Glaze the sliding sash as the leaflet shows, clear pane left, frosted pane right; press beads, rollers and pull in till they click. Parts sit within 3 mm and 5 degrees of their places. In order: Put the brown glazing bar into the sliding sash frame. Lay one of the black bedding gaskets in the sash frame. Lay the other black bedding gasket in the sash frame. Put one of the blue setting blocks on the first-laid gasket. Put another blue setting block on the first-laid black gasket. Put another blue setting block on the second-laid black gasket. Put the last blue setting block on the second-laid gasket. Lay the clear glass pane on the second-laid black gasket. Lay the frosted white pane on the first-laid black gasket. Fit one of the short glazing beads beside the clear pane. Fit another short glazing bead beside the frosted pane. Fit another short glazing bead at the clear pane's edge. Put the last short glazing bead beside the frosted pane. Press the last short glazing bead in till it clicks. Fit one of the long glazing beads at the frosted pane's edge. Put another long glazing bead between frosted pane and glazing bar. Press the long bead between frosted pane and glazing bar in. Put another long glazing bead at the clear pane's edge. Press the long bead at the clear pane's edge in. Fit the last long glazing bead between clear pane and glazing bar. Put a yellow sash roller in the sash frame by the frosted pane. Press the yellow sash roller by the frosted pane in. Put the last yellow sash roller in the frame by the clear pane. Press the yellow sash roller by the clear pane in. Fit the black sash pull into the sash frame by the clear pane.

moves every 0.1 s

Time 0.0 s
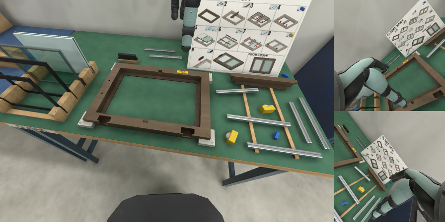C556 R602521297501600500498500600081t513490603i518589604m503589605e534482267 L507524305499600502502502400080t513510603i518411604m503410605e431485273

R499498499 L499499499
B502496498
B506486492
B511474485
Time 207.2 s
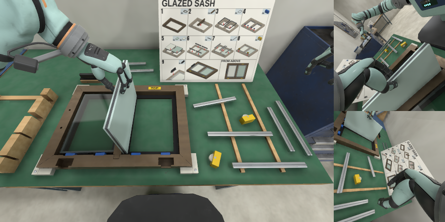C556 R599558315501600501428500569025t513513604i513565606m505537562e633542235 L468564309502600501400502499009t513472604i519451605m503451605e388553280

L499497498
hold
hold
L500495498
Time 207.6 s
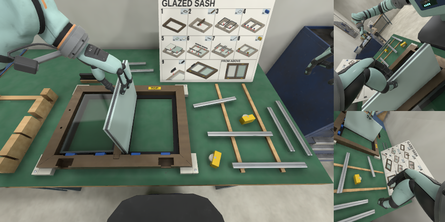C556 R599558315501600501428500569025t513513604i513565606m505537562e633542235 L468564309502600501400502499009t513472604i519451605m503451605e388553280

L500494498
L499495500
L499496502
L500498501
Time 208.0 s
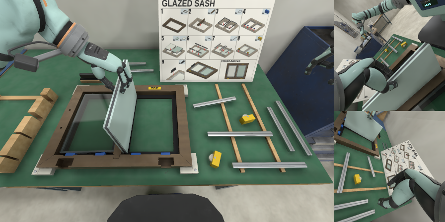C556 R599558315501600501428500569025t513513604i513565606m505537562e633542235 L468564310502600501400502499009t513472604i519451605m503451605e388553280

hold
L499497499
hold
hold
L499495499
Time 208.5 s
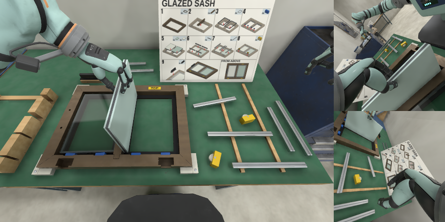C556 R599558315501600501428500569025t513513604i513565606m505537562e633542235 L468564310502600501400502499009t513472604i519451605m503451605e388553280

hold
L500495498
L500495497
L500496497
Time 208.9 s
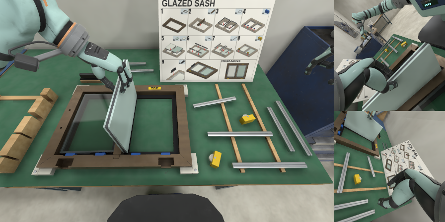C556 R599558315501600501428500569025t513513604i513565606m505537562e633542235 L468564310502600501400502499009t513472604i519451605m503451605e388552280

L500497497
hold
Lt502482493i498512495m500507497
hold
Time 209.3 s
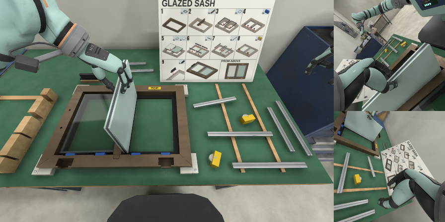C556 R599558315501600501428500569025t513513604i513565606m505537562e633542235 L469564310502600501400502499009t513472604i518451605m503451605e388553280

hold
L507497498500500505500
L515498498500500510500
L521499498500500514500
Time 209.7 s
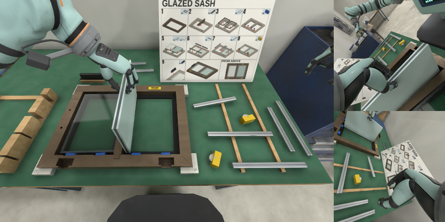C556 R599558315501600501428500569025t513513604i513565606m505537562e633542235 L473564310492600501400492499008t513472604i517451605m502451605e392550284

L525501498500500516500
L525502499500500517500
L523505499500500517500
L522507498501500517500
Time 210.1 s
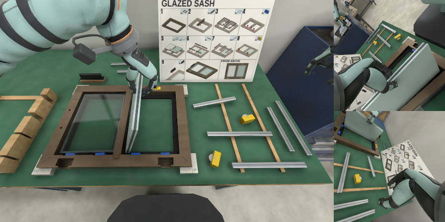C556 R599558315501600501428500569025t513513604i513565606m505537562e633542235 L483567310466594500406466500008t513472604i517451605m502451605e407540294

L521508497501500517500
L521510497500500516500
L522512498500500516500
L521513498501500517500
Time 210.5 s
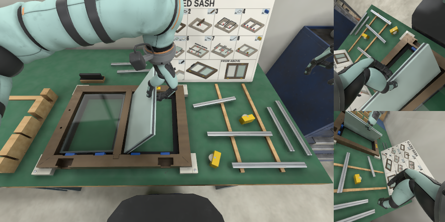C556 R599558315501600501428500569025t513513604i513565606m505537562e633542235 L493572309443582501418443500008t513472604i517451605m502451605e425532299

L519513498501500517500
L520515498500500516500e546499503
L521519497500500516500
L520522498501500513500
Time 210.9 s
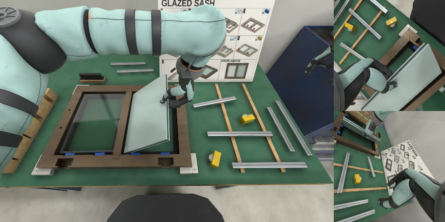C556 R599558315501600501428500569025t513513604i513565606m505537562e633542235 L502580309424565500435424499008t513472604i517451605m502451605e446530300

L518524499501500508500
L514524498501501500500
L509522498501501492500t502484494i500513495
L504515499500500489500
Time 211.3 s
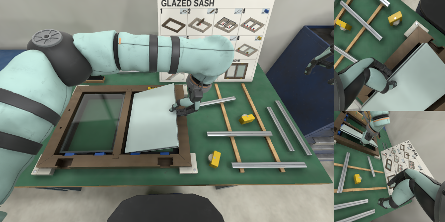C556 R599558315501600501428500569025t513513604i513565606m505537562e632542235 L507591309425566501434425499008t513470603i518449606m502448606e453537300

L500507500500500491500t502486495i499516494m501510495
L499502499500500494500
Lt502488496i499516494m502512494
L499498499
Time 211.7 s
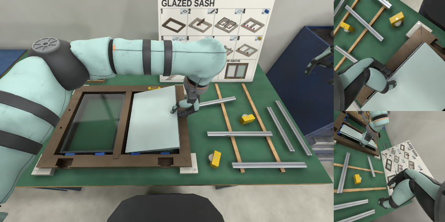C556 R599558315501600501428500569025t513513604i513565606m505537562e633542235 L508592309429570501430429499008t513469603i518448606m503448607e450541301

hold
hold
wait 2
L499499498
hold
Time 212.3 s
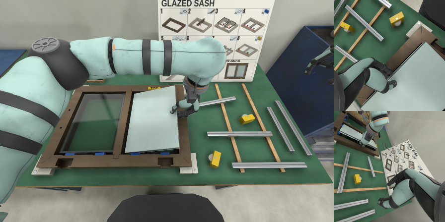C556 R599558315501600501428500569025t513513604i513565606m505537562e633542235 L508592309429570501430429499009t513469603i519448606m504448607e450541301

Lt501489497m500513493
hold
hold
L496499500500501495500t501494498i499508497m500507497
L494500501500501492500t500499500i500499500m501500500
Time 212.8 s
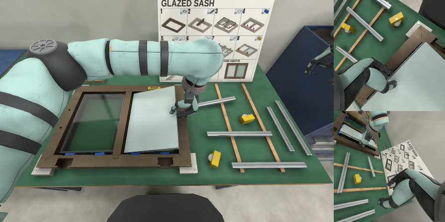C556 R599558315501600501428500569025t513513604i513565606m505537562e632542235 L507593309432573502427432499009t514469603i519447607m503447607e448541301

L494498501500500491500t500501500m500499500
L494497500500500492500
L494496499500500493500t500502500i500502499m500501499
L495496499500500494500t500503500i500502499m500500499
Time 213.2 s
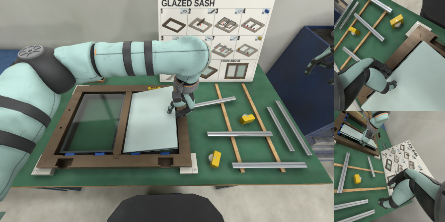C556 R599558315501600501428500569025t513513604i513565606m505537562e633542235 L505593310440580502420440499014t513471603i520443607m504444608e441544302

Lt500510501i499494498m500493498
Lt499516502i499492498m500491498
Lt499513502i498494498m500492497
Lt500505501i498498498
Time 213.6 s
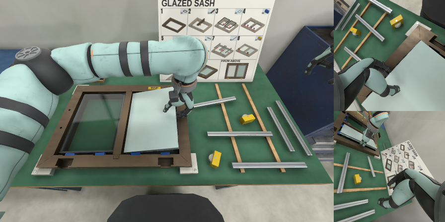C556 R599558315501600501428500569025t513513604i513565606m505537562e633542235 L505593310441581501419441500036t513483604i519434605m504435606e440545302

Li498501499m500500498
Lt500498500i498503499m500502499
Li499504500m500504499
Li499505500m500505499
Li500506500m500505499
Li500506500m500505500
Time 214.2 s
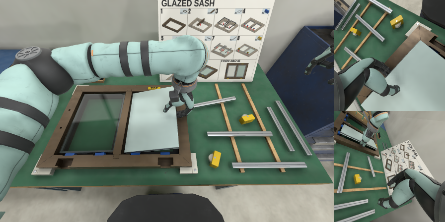C556 R599558315501600501428500569025t513513604i513565606m505537562e633542235 L505593310441581501419441500034t513483605i517436605m503436604e440545302

L498498498i500506500m500505500
L497498497i500505500
Lm500504500
hold
Li501504500
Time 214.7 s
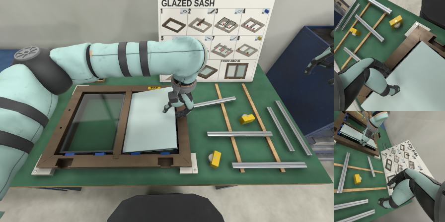C556 R599558315501600501428500569025t513513604i513565606m505537562e633542235 L504593309441581501419441500031t513483605i518439605m503438605e439545302

Lm500503499
hold
L501498499500500499500
L504498499500500498500e504507500
L508498499
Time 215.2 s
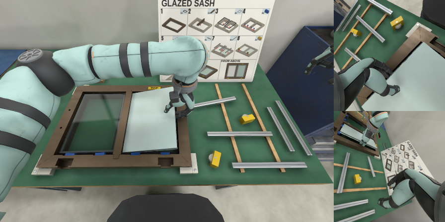C556 R599558315501600501428500569025t513513604i513565606m505537562e633542235 L506593309442582501418442500030t513483605i518440606m503440605e440546302

L511497499500500499500i499502499
L509496499500500498500i500499500m500499501
L505495499500500496500i500497500m500498501
L501495499
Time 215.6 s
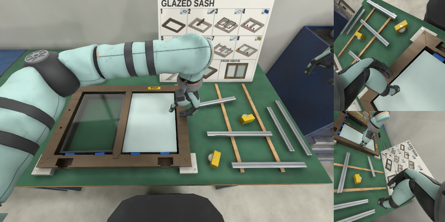C556 R599558315501600501428500569025t513513604i513565606m505537562e633542235 L510592309445584501416445500030t513483605i518440605m503440605e442547302

L499497499i500498500
Lm500499500
hold
L499497499
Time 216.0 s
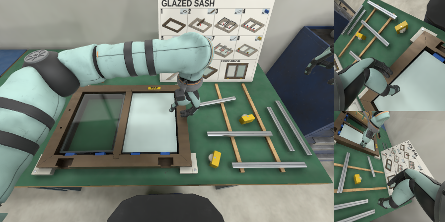C556 R599558315501600501428500569025t513513604i513565606m505537562e633542235 L510591309445584501416445500031t513483605i518439605m503439605e442547302

L499490499
L498480500500499499500
L497472503501496496500
L494469506502492493500t500499500
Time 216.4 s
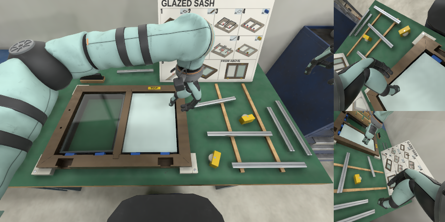C556 R599558315501600501428500569025t513513604i513565606m505537562e633542235 L509582311449586500414449496031t513483605i518439605m503438605e441542302

L487476515502487493500i500501500m500501500
L480486524503484494500
L476492530505484494500
L475494532505484494500
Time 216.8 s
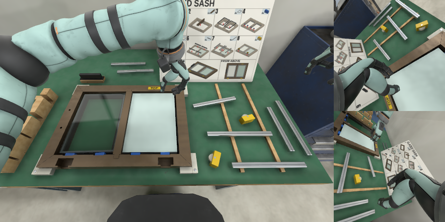C556 R599558315501600501428500569025t513513604i513565606m505537562e633542235 L501577322459591494413459473030t513482605i518439605m503439605e431539301

L475496533505484494500e481508498
L474498534505483495500e482510497
L472499535505483495500
L471500535506483495500
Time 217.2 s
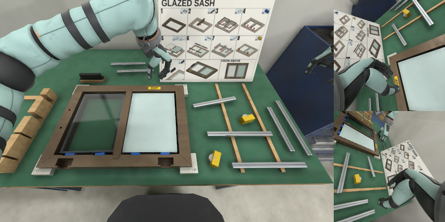C556 R599558315501600501428500569025t513513604i513565606m505537562e633542235 L490577338469595490421469448029t513482605i518440605m503439605e422542299

L472501534506483495500
L474499534506484495500
L474498535505484495500
L474497534505483495500
